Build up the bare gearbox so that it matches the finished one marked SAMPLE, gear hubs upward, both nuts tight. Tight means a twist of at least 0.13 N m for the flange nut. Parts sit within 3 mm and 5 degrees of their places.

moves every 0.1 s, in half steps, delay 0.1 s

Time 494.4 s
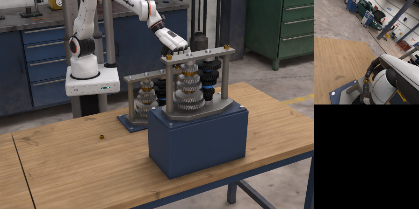C525 R516662689501600500588499453010t520544654i530586656m509563602r486559591l470557582e414583775

Rt494507500i505494500
Rt500507500i500494499
Rt504507499i496494498
Rt505506499i496494498
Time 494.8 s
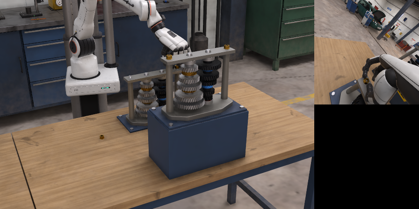C525 R516662689501600500588499453000t510552654i539579656m509563602r486559591l470557582e414583775

Rt505503499i496496499
Rt506502499i497497498
Rt507502499i496498498
Rt507502498i495498497
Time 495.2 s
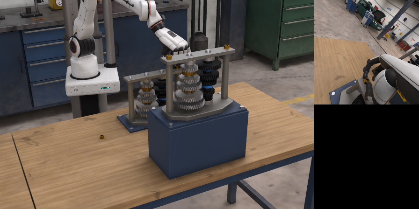C525 R516662689501600500588499453000t513552655i536578657m509563602r486559591l470557582e414583775

Rt507502498i494498498
R497498503t508502498i495497498
Rt508503498i495497498
Rt507504498
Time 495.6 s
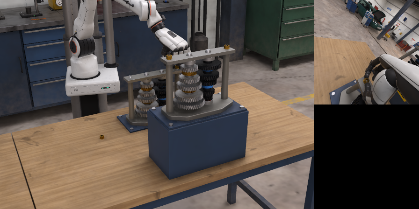C525 R516662689501600500588499453002t518549655i530581657m509563602r486559591l470557582e414583775

Rt506504498
Rt502497499i499502499
Rt501495499i499505499
Rt499495500i501505500
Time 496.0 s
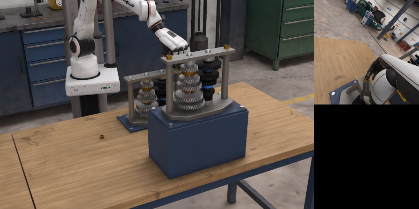C525 R516662689501600500588499453004t524548654i526583657m509563602r486559591l470557582e414583775

Rt494498500i506502500
R497498500t489503500i511497500
Rt487506500i512494500
Rt491507500i507494500
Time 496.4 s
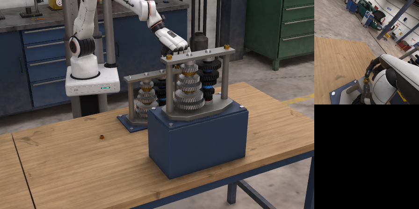C525 R516662689501600500588499453009t518544654i533586656m509563602r486559591l470557582e414583775

Rt498506500i502494500
Rt503507499i497494498
Rt505507499i495494498
Rt505504499
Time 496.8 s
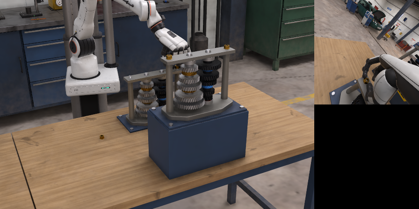C525 R516662689501600500588499453000t511553654i539578656m509563602r486559591l470557582e414583775

Rt505502499
Rt506502499i497497498
Rt506502499i495498498
Rt507502498i494498498
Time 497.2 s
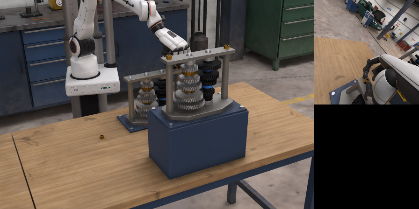C525 R516662689501600500588499453000t513552655i537578656m509563602r486559591l470557582e414583775

Rt508502498i494498498
Rt508502498i495497498
Rt507503498i496496498
Rt506504498i497496498
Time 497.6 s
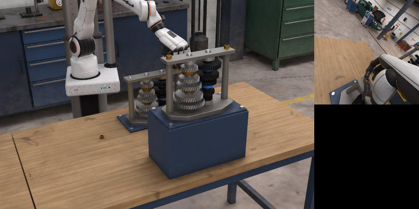C525 R516662689501600500588499453002t520549655i529582657m509563602r486559591l470557582e414583775

Rt502498499i498501499
Rt501495499i500504499
Rt500495500i501505500
Rt496497500i504503500
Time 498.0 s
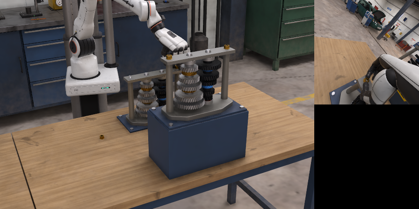C525 R516662689501600500588499453006t524546654i526584656m509563602r486559591l470557582e414583775

Rt490501500i508499500
Rt487505500i512495500
Rt489507500i510494500
Rt495506500i504494499
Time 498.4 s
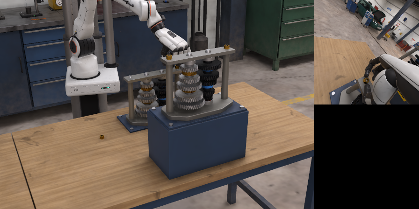C525 R516662689501600500588499453007t514545654i535585656m509563602r486559591l470557582e414583775

Rt501506500i498494499
Rt505507499i495493498
Rt506505499
hold
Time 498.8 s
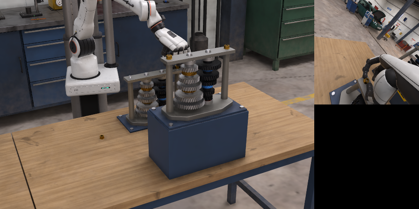C525 R516662689501600500588499453000t511553654i538577656m509563602r486559591l470557582e414583775

Rt505502499i497497498
Rt506501499i496498498
Rt507501499i495498498
Rt508501499i494498498
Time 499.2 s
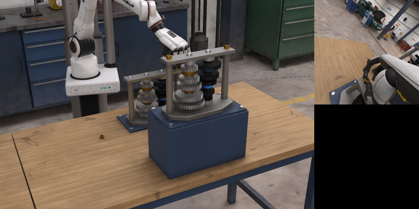C525 R516662689501600500588499453000t514552654i536579657m509563602r486559591l470557582e414583775

R497498503t508502498i494498498
Rt508503498i495497498
Ri496496498
Rt503499499i497500499
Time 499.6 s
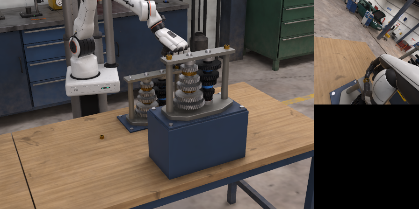C525 R516662689501600500588499453002t521549655i528582657m509563602r486559591l470557582e414583775

Rt502497499i499503499
Rt501495499i500505499
Rt498496500i502504500
Rt493499500i507501500
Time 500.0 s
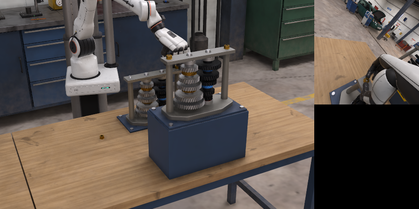C525 R516662689501600500588499453007t524546654i526585656m509563602r486559591l470557582e414583775

Rt488503500i511496500
Rt488506500i512494500
Rt492507500i506494500
Rt499506500i501494499
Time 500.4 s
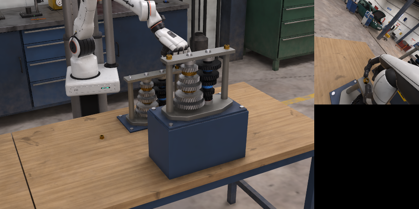C525 R516662689501600500588499453005t512547654i538583656m509563602r486559591l470557582e414583775

Rt504507499i497494498
Rt505506499i495494498
Rt505503499i496496499
hold
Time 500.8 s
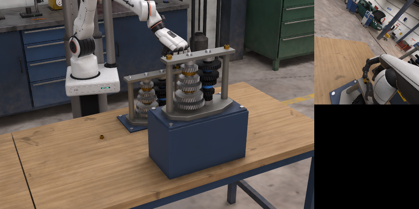C525 R516662689501600500588499453000t511553654i538578656m509563602r486559591l470557582e414583775

Rt506502499i496497498
Rt507502499i495498498
Rt508502498i494498497
Rt508502498i495497497
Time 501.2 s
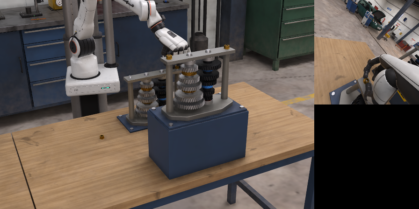C525 R516662689501600500588499453000t515551655i535580657m509563602r486559591l470557582e414583775

Rt507503498i495497498
Rt507503498i496496498
Rt506504498
Rt502498499i498501499
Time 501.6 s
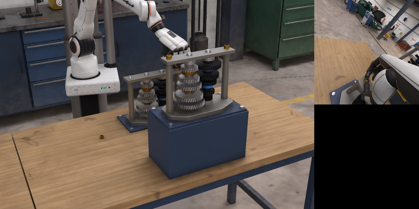C525 R516662689501600500588499453003t522548655i527583657m509563602r486559591l470557582e414583775

Rt500495499i499504499
Rt499495500i501504500
Rt495497500i505502500
Rt490502500i510498500
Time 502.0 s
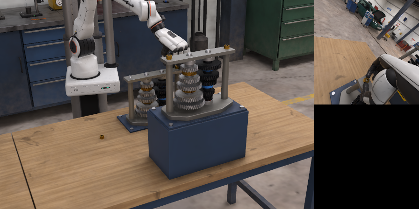C525 R516662689501600500588499453009t524544654i526586656m509563602r486559591l470557582e414583775

Rt487506500i512495500
Rt490507500i508494500
Rt497506500i503494499
Rt502506500i498494499
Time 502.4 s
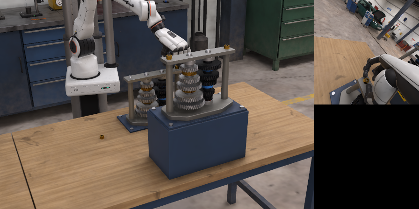C525 R516662689501600500588499453002t510549654i539582656m509563602r486559591l470557582e414583775

Rt505507499i496494498
Rt505504499i496496499
Rt505503499
Rt505502498i496497498
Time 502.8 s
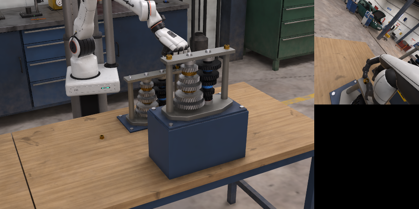C525 R516662689501600500588499453000t512553655i538578656m509563602r486559591l470557582e414583775

Rt506501499i496498498
Rt507501499i495498498
Rt508501498i495498497
Rt508502498i495498498
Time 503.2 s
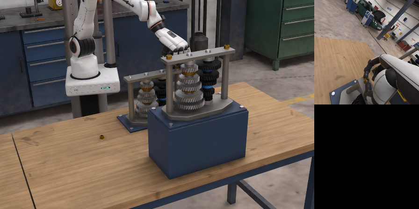C525 R516662689501600500588499453000t516551655i534580657m509563602r486559591l470557582e414583775

Rt507503498i495497498
Rt506504498i496496498
Rt503499500i497501500
Rt501496500i499504499
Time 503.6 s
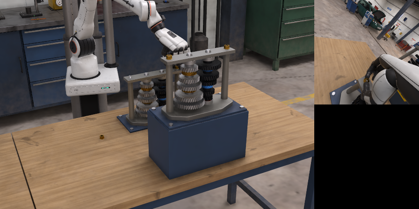C525 R516662689501600500588499453003t523549654i527582657m509563602r486559591l470557582e414583775

Rt500495500i500505499
Rt497496500i503503500
Rt492500500i508500500
Rt488504500i512496500
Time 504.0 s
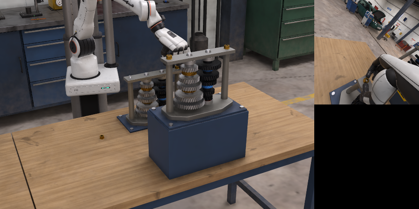C525 R516662689501600500588499453010t523544654i527587656m509563602r486559591l470557582e414583775

Rt488506500i511494500
Rt493506500i505494500
Rt500506499i499494499
Rt505507499i496493498
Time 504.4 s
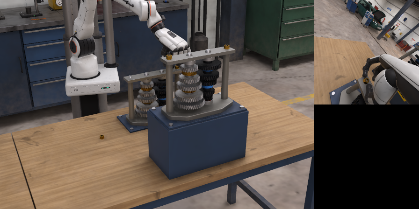C525 R516662689501600500588499453001t509549655i540581656m509563602r486559591l470557582e414583775

Rt505506498i496494498
Rt505503500i497496499
Rt505502499i496497498
Rt506502499i495497498
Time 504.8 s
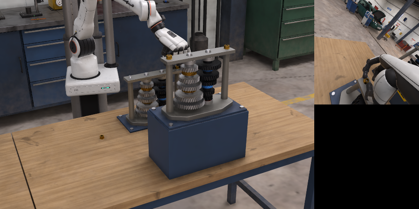C525 R516662689501600500588499453000t512553654i538578657m509563602r486559591l470557582e414583775

Rt507502498i495497497
Rt508502498i495497497
Rt508502498i494497497
Rt508503498i495496497
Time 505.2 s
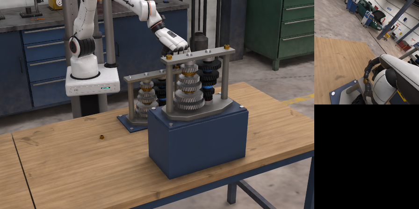C525 R516662689501600500588499453001t517550655i533581657m509563602r486559591l470557582e414583775

Ri496496498
Rt505504498
Rt502497499i499502499
Rt501495499i500505499
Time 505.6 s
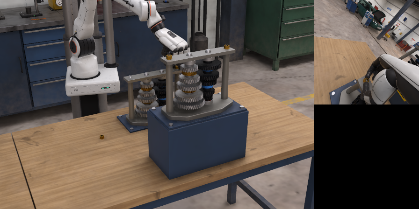C525 R516662689501600500588499453003t524548655i526583657m509563602r486559591l470557582e414583775

Rt498495500i501504500
R499498501t493498500i505501500
Rt488502500i510497500
Rt487506500i512494500
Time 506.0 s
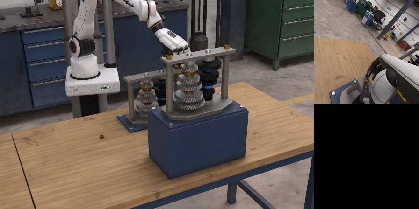C525 R516662689501600500588499453010t522544654i528587656m509563602r486559591l470557582e414583775

Rt492507500i508494500
Rt498507500i502494499
Rt503507499i497494498
Rt505506499i495494498
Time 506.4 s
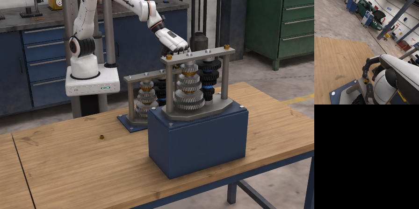C525 R516662689501600500588499453000t510551654i540579656m509563602r486559591l470557582e414583775

Rt505503499
Rt506502499i497497499
Rt506502499i496497498
Rt507502499i496498498
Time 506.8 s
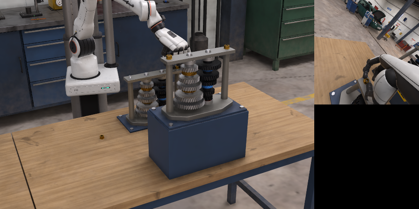C525 R516662689501600500588499453000t512552654i537578656m509563602r486559591l470557582e414583775

Rt508502498i495498498
Rt508502498i494497498
Rt508503498i494497498
Rt507504498i495496498
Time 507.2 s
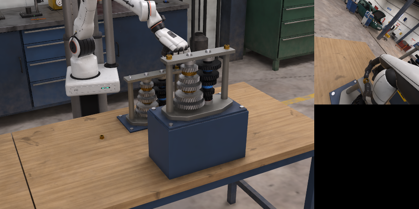C525 R516662689501600500588499453002t518549655i531581657m509563602r486559591l470557582e414583775

Rt506504498
Rt503499499i499501499
Rt501496499i500504499
Rt500495499i500505499
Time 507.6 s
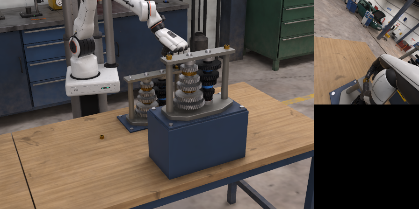C525 R516662689501600500588499453004t524548655i526582657m509563602r486559591l470557582e414583775

Rt496497500i504503500
Rt491501500i509499500
Rt487505500i512495500
Rt489507500i510494500
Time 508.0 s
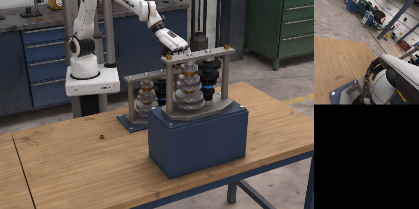C525 R516662689501600500588499453010t519544654i531586656m509563602r486559591l470557582e414583775

Rt495506500i504494500
Rt501506500i498494499
Rt505507499i495493498
Rt506505499
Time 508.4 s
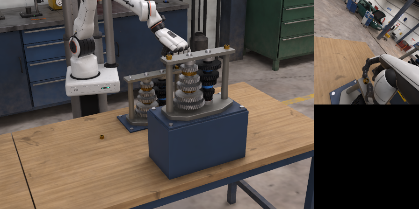C525 R516662689501600500588499453000t510552654i539578656m509563602r486559591l470557582e414583775

hold
Rt506503499i497497498
Rt506502499i495497498
Rt507502498i494498498
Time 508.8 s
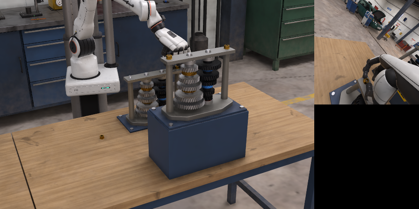C525 R516662689501600500588499453000t512552655i537578657m509563602r486559591l470557582e414583775

Rt508502497i495497497
Rt508503497i495497497
Rt508503498i496497498
Ri496497498
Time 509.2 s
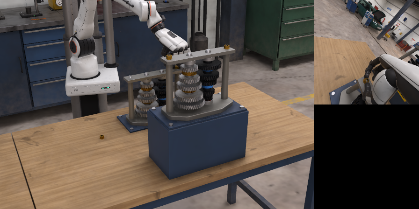C525 R516663689501600500588499453002t519549654i531581657m509563602r486559591l470557582e414583775

Rt504499500i498501500
Rt501497500i499503500
Rt500495500i500505500
Rt498496499i502504499
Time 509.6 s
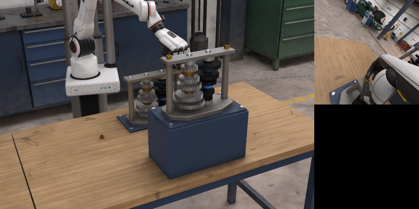C525 R516663689501600500588499453005t523547655i526583657m509563602r486559591l470557582e414583775

Rt494499500i507501500
Rt489503500i511496500
Rt488506500i511494500
Rt493507500i506494500
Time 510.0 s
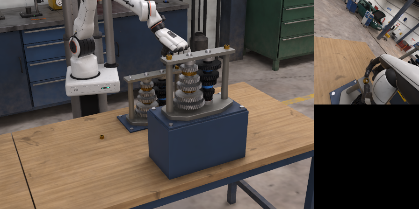C525 R516662689501600500588499453008t516545654i534586657m509563602r486559591l470557582e414583775

Rt499506500i500494499
Rt504507499i496494498
Rt505506499i495494498
Rt505504499
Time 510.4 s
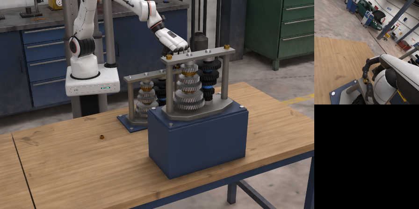C525 R516662689501600500588499453000t511553654i538578656m509563602r486559591l470557582e414583775

hold
hold
R496500502i497496498
Rt505503498
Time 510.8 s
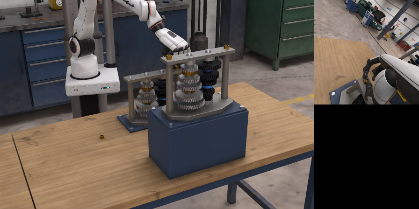C525 R516662689501600500588499453000t512552655i537578657m509563602r486559591l470557582e414583775

hold
Rt505503498i497496497
hold
hold
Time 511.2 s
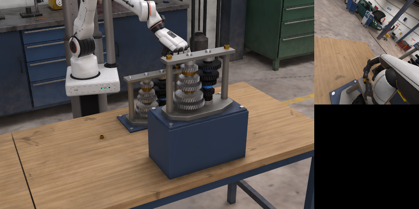C525 R516663689501600500588499453000t514552654i536579657m509563602r486559591l470557582e414583775

Rt501503499i499497498
Rt499499499i501501499
Rt497496500i503503500
Rt498495500i502504500
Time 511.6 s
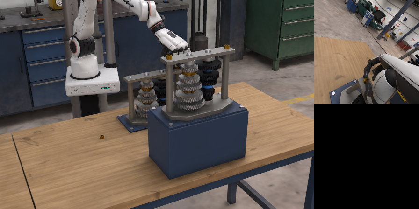C525 R516663689500600500588499453000t514551654i535580656m509563602r486559591l470557582e414583775

Rt502495500i497504500
Rt508495500i493504500
Rt510496500i490503500
Rt499500500i501500500
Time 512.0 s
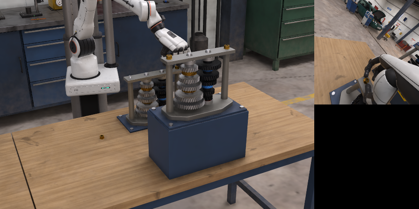C525 R516663689501600500588499453008t516545654i533585656m509563602r486559591l470557582e414583775

Rt500501500i499501500m500499502r500500501
Rt504501500i496503500m500499504r500499502l500499502
hold
Rr500499502
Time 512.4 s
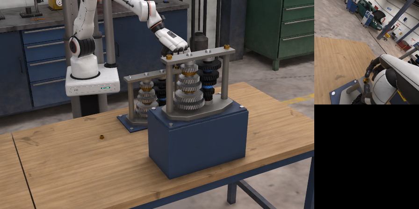C525 R516663689501600500588499453009t521544654i528587656m509562604r486558592l470557582e414583775

Ri499500500l501499501
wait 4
R497498503
hold
hold
hold
Rt500504500i500496500
Rt500505500i500495500
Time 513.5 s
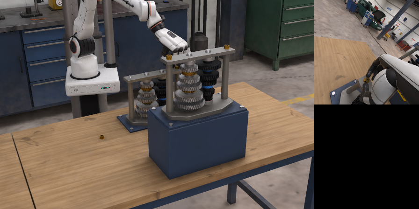C525 R516663689501600500588499453010t524544654i525589656m509562606r486557594l470555584e414583775

Ri500495500
Rt500498500i500495500
Rt500499500i500499499m500500499
Rt501502499i501497498m500500496r500500497l500501497
Rt500502499i500498498m500499495r500500496l501500496
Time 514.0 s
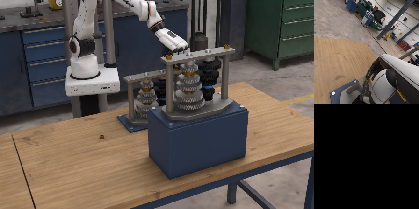C525 R516663689501600500588499453005t524546654i525584657m509562605r486557593l470555584e414583775

Rt500502499m500500495r500500496l500500496
Rm500500496r500500496l500501497
Rm500501497r500501497
Rm500500498r500501497l500501498
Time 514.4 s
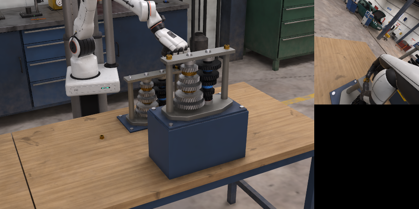C525 R516663689501600500588499453004t524548654i525584656m509562599r486557588l470556579e414583775

Rt500501500
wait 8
Rt500502499m500500502r500500501l500500501
Rt500496500i500504500m500500503r500500503l500500503
Rt499495500i501505500m500500504r500500504
Rt494497500i505503500m500500504r500500504l501499503
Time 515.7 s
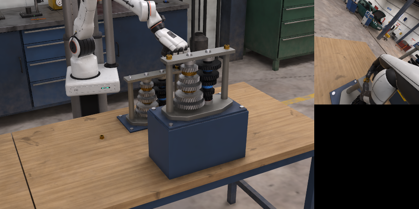C525 R516663689501600500588499453007t524546654i525586656m509562600r486558588l470557580e414583775

Rt489501500i510499500m500501504r500500503l501499503
Rt487505500i513495500r500500503
Rt490507500i510493500m500501502l500500502
Rt496507500i503494500m500500502r500500502
